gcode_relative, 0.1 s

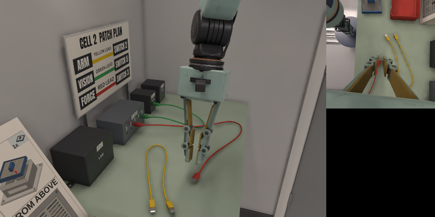R 465 -383 104, 2 24 -97, 99 -10 0, 18. Base. Camera 367 200 525, 28 -86 -43, -95 -31 0

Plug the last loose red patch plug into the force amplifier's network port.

G91 G1 X0.9 Y-2.8 Z-2.0 A1.3 B1.0 C-1.0 S18.4
